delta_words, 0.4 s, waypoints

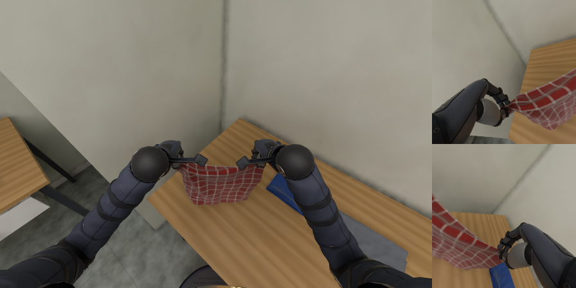R 138 487 327, -1 100 9, -8 -9 99, 0, tips 16 43 123, 23 55 125, 6 54 124, -10 43 56, -22 42 51. L -124 487 323, 0 100 9, 5 9 -99, 0, tips 14 -40 123, 23 -55 125, 7 -54 124, -11 -43 56, -22 -42 51. Base. Head 0 50. Camera 810, 0 77 64, 100 0 0

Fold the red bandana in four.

R right 0 tipaway 0t501507498i499496499m500497499r500500500l501500500 L right 0 tipaway 0t502493498i499506498m500504498r500500500l500500500 B500500475 E500501
